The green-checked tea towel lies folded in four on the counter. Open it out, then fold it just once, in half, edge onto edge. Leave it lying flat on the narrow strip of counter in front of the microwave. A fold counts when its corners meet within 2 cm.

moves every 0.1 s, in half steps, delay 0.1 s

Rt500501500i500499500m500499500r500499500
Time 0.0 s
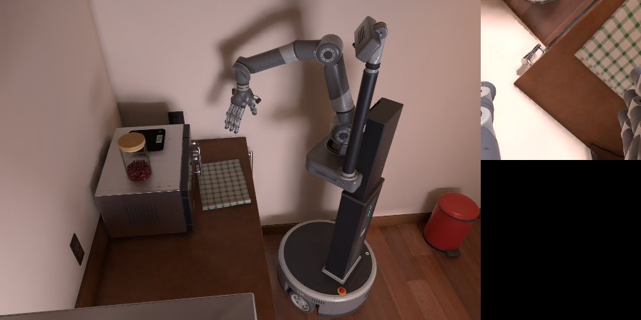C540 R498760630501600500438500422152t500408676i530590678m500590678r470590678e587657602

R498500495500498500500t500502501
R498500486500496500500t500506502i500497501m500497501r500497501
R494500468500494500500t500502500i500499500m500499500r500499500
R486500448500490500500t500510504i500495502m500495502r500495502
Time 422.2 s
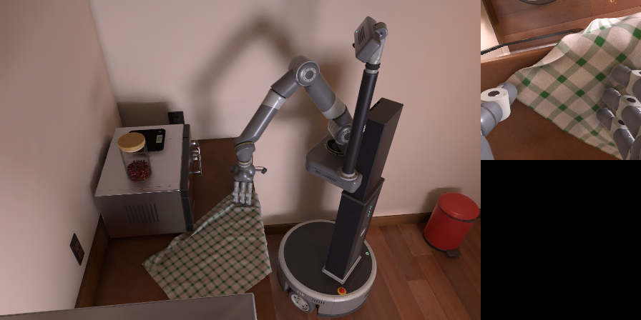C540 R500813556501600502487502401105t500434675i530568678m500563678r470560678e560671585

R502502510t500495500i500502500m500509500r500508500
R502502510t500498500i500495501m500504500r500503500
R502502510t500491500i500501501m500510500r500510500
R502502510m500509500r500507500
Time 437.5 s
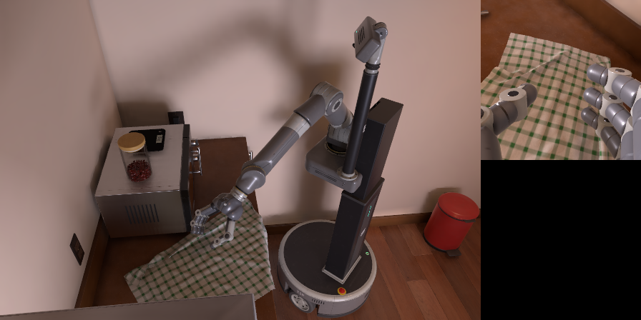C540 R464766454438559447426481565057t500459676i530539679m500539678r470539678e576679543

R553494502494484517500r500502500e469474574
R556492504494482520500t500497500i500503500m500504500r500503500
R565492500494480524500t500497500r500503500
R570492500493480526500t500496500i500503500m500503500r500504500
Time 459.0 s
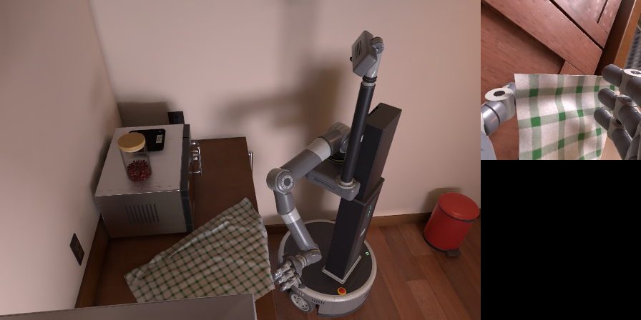C540 R527848455429480432554423467091t500442676i530556678m500556678r470555678e538778538

R506510505t500510500i500490500m500490500r500490500
R506510505i500489500m500489500
R503508506t500510500i500488500m500488500r500488500
R503508506t500510500i500495500m500495500r500495500
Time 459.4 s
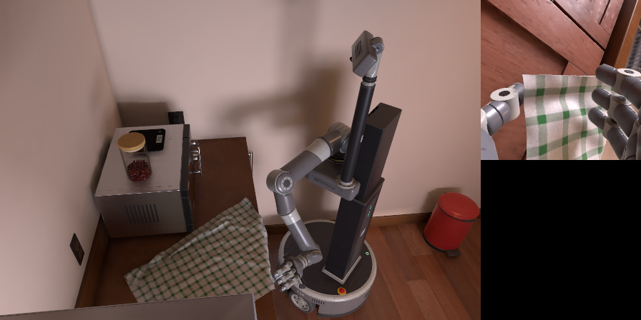C540 R528850456429480433553423466075t500449676i530547678m500547678r470547678e539781538

R503508506t500512500i500490500m500490500r500490500
R502506505t500506500i500495500m500495500r500495500
R500504504t500510500i500489500m500489500r500489500
R500500504t500506500i500495500m500495500r500495500
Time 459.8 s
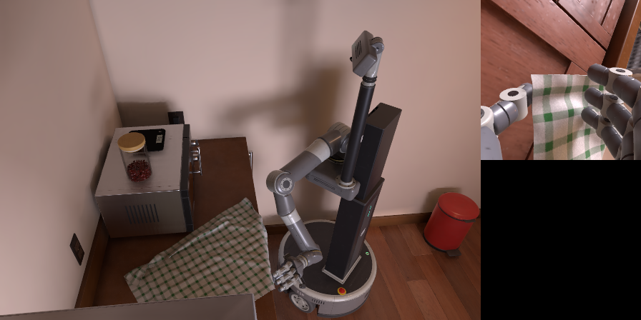C540 R529851457429480433553422466057t500459676i530539678m500539678r470539678e538782539

Rt500511500i500490500m500489500r500490500
R500498504t500505499i500498500m500498500r500498500
R500500504t500509498i500495499m500495499r500495499
R498500504t500513496i500493498m500493498r500493498
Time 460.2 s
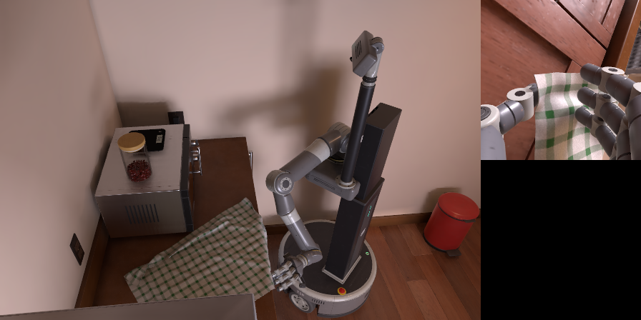C540 R529851458429480433553422466040t500468676i530531678m500531678r470531678e538783540

R498500504
R498500504i500494499
Rt500506499i500495500m500496500r500496500
Rm500497500r500496500
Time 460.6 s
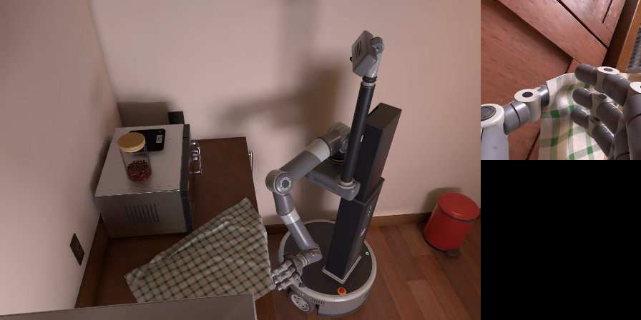C540 R528851459429480433553422466022t500479673i530524676m500524676r470524676e538783540

Rt500504500i500497500m500497500
R499498502t500504500i500497500m500496500r500496500
Ri500497500
R501500503t500503500i500497500m500496500r500497500
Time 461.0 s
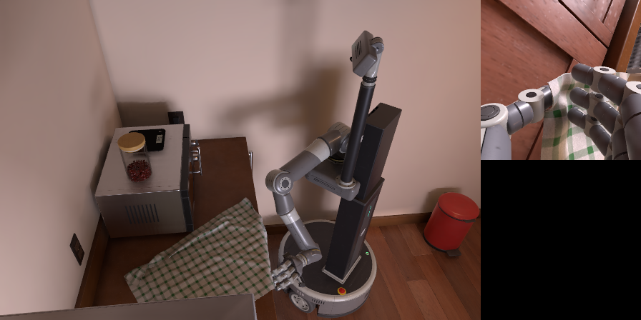C540 R528851459429480433553423466013t500483672i530520677m500520676r470520676e538783540

Rt500503500i500496500m500497500r500496500
Rt500503500m500497500
Rt500503500i500497500m500497500r500497500
Rt500504500i500497500m500497500r500497500
Ri500497500m500497500r500497500
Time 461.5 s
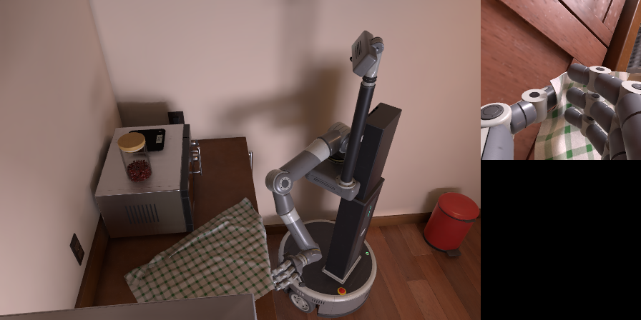C540 R528851459429480433553423466006t500487672i530516677m500516676r470516676e537783540

Rt500498504i500498502m500499502r500499502
Rt500498504m500499502r500499502
Rt500499503i500497501m500498501r500498501
Rt500503501i500495500m500495500r500495500
Rt500505500i500494500m500495500r500495500
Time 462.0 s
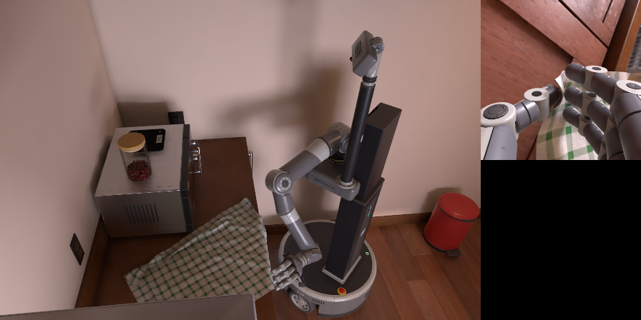C540 R528851459429480433553422466004t500487676i530513678m500514678r470514678e537783540

Rt500505500i500495500m500495500r500495500
Rt500506500i500494500m500494500r500495500
Rt500506499i500494500m500493499r500495500
Rt500503499m500497499r500495500
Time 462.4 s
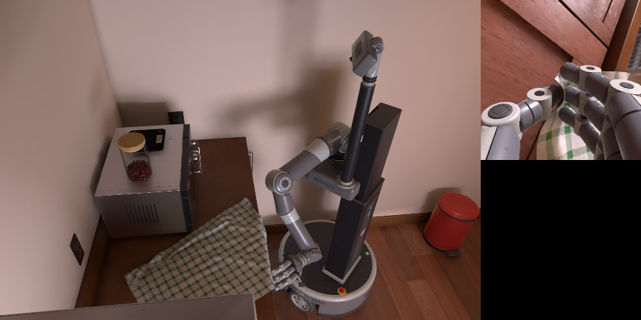C540 R528851459429480433553423466000t500489677i530507678m500511679r470508678e537783540

Rt500508496i500497498m500493497r500498499
Rt500513494i500496498m500490496r500496498
Rt500516492i500495497m500488495r500495497
Rt500516493m500488496
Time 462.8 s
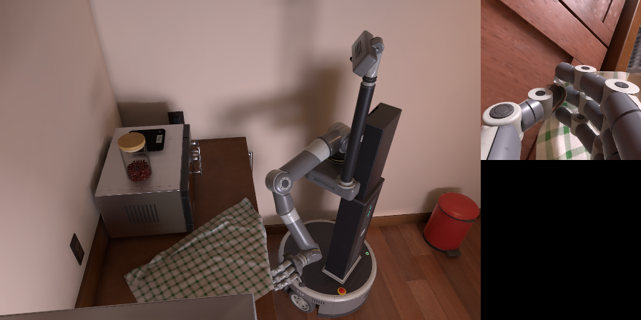C540 R528851459429480433553423466000t500490677i530502677m500512680r470504677e537783540

hold
hold
hold
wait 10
R503496499499498497500
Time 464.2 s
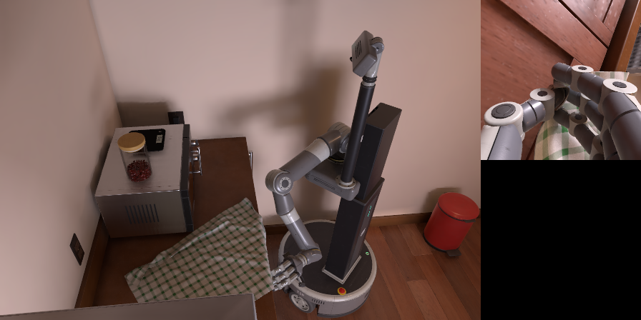C540 R528851459429480433553423466000t500493676i530498675m500513680r470501676e537783540

R507494499498496495500
R511490501497494489500
R515486501494494486500
R520484501494492481500
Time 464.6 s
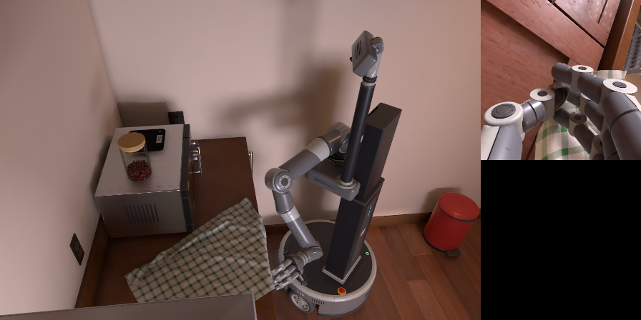C540 R530850459430482431551420469000t500493676i530498675m500513680r470500676e537780541

R522484500493490478500
R521480502494488477500
R519478503494488477500
R516478504494490477500
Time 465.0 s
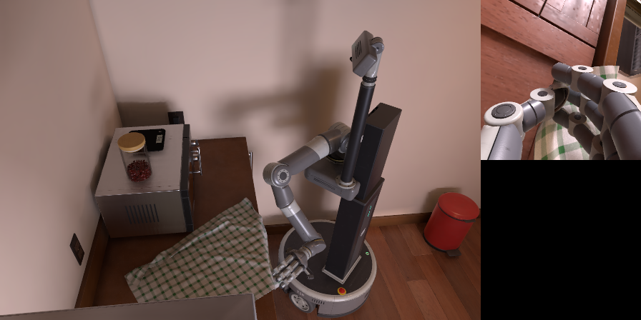C540 R535846459433491426537410477000t500493676i530498675m500513680r470500675e535773542

R516480504494490477500
R514480503495492475500
R510480503498492474500
R508476502500492473500e500430504
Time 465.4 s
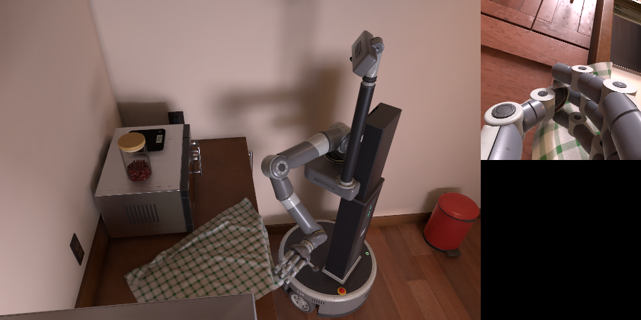C540 R538842460437499422523404482000t500493676i530498675m500514681r470500675e533763544

R508472502503494472500
R508470502504494471500
R506468501505494469500
R504466502507496470500
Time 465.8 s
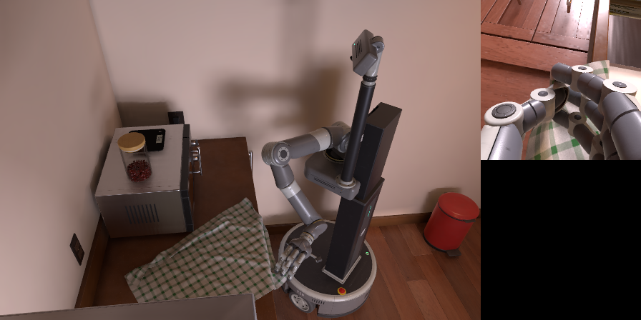C540 R539836460443515419500402482000t500493676i530498675m500514681r470500675e533747546

R504468502507498470500
R504468502508500468500
R505466503508500468500e529406531
R503466504508502471500
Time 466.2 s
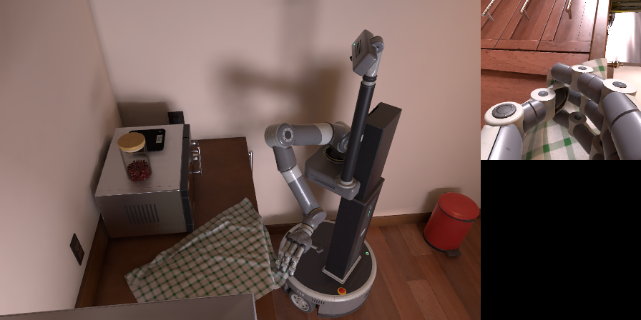C540 R540829461450532420477405477000t500494676i530498675m500514681r470500675e536727551

R501466503507504474500
R502468501506504476500
R502470501505506478500
R502468501504510479500
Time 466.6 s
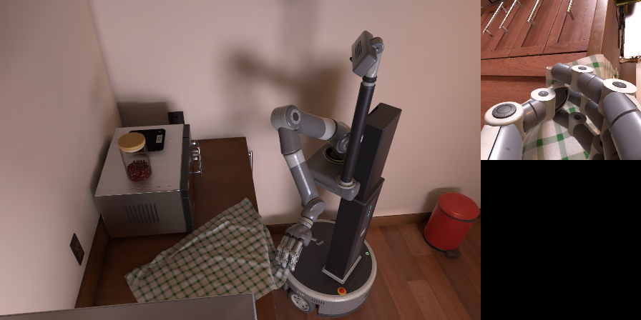C540 R540822461455545423458413474000t500494676i530498675m500514681r470500675e542711558

R500466504504512479500
R499462506502514479500
R500462509500516478500
R499462511501520476500
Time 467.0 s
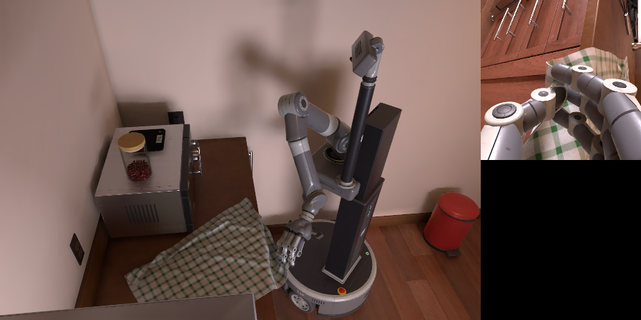C540 R540815462455553428442421478000t500494676i530498675m500514681r470500675e549699564

R498460512501522476500
R498456512500522478500
R497456514502522479500
R497458514502522479500
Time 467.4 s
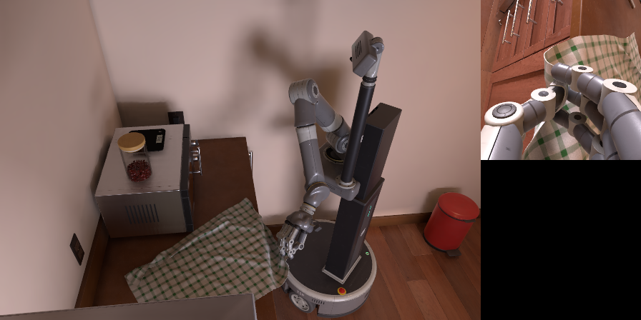C540 R539806466454561436426433489000t500494676i530498675m500514681r470500675e559688569

R497462514499524479500
R496464516500524482500
R496464516500522482500
R497466514501520485500
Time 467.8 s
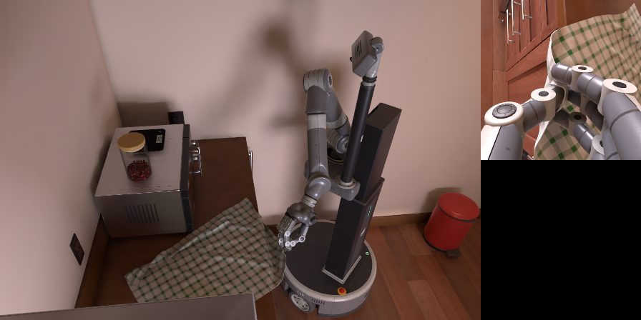C540 R538799469454568443417444501000t500494676i530498675m500514681r470500675e573678573

R498472512500520487500
R500476509501518489500
R498480508500514491500
R499486506500508496500
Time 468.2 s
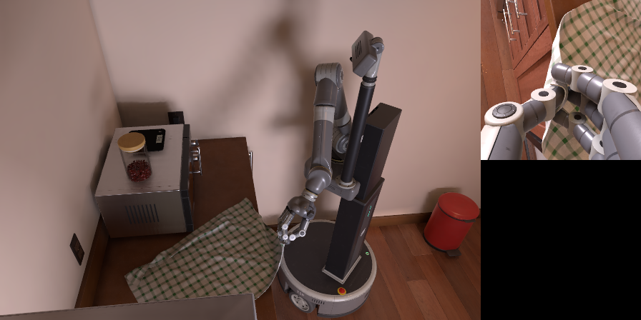C540 R538792472453573450413454515000t500494676i530498675m500514681r470500675e584673576

R499492502501506498500
R500496500
hold
hold
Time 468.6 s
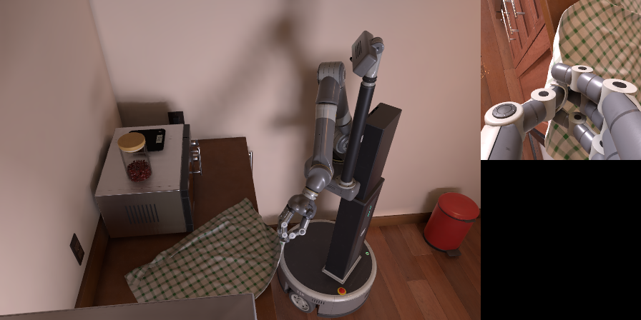C540 R537791473453574452412456518000t500494676i530498675m500514681r470500675e586672576

R500500500
hold
hold
hold
R499498502499502497500
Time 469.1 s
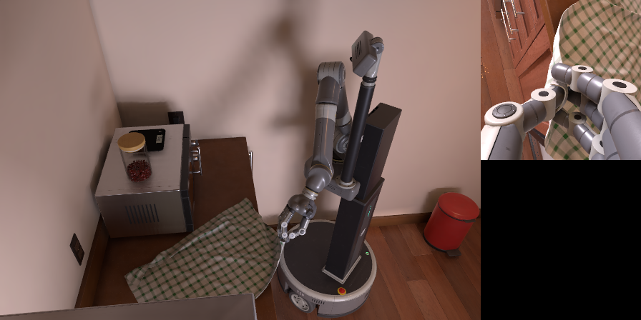C540 R537791473452574452412455518000t500494676i530498675m500514681r470500675e586672576

R497496505499504497500
R495494509497508496500
R494492512498512495500
R492490516497514492500
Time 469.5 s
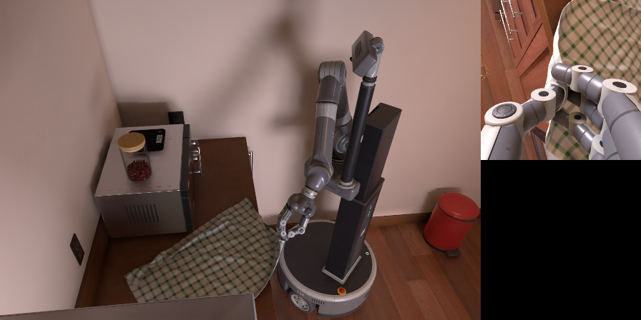C540 R537790474452574453412458523000t500494676i530498675m500514681r470500675e587672577

R489488521497518492500
R487488525496522491500
R484486526496524491500
R483486529494526490500
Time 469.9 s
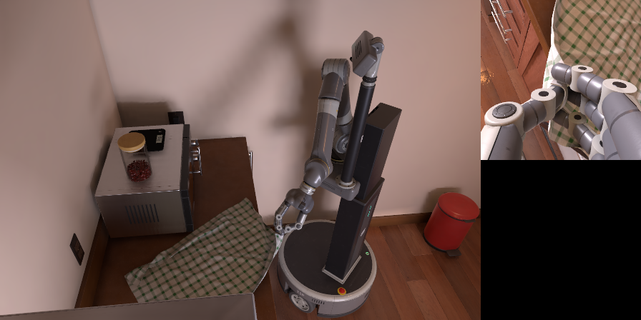C540 R534787479451576458414465537000t500494676i530498675m500514681r470500675e591670579

R482486531494528490500
R482484536494528490500
R482482536493530492500
R479484536493532492500
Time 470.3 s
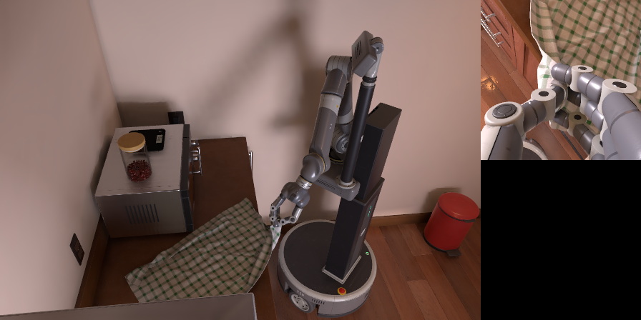C540 R529784487448578465422473556000t500494676i530498675m500514681r470500675e595669582

R477484535491532491500
R478484534491532491500
R478484534493532492500
R481488533492530494500
